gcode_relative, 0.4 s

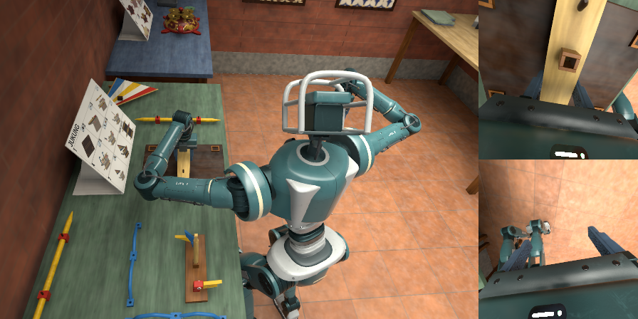R 294 -380 211, 0 0 -100, 0 -100 0, 110. L 475 244 61, 1 -1 -100, -40 -92 1, 51. Base. Camera -467 605 1062, 59 -40 -70, -48 -87 9

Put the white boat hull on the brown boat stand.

T2 G91 G1 X0.2 Y0.1 Z6.1 A0.3 B0.1 C0.0 S68.2
